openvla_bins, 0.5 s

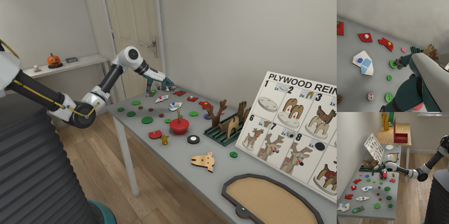R -43 -93 949, 10 85 52, 98 -18 10, 96, tips 15 -12 123, 23 106 124, 6 106 125, -10 40 66, -21 39 60. Base. Camera 1297, -8 -87 -50

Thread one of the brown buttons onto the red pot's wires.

129 146 137 127 138 137 195 128 141 130 129 115 129 128 115 128 128 128 128 128 128 128 128 128 128
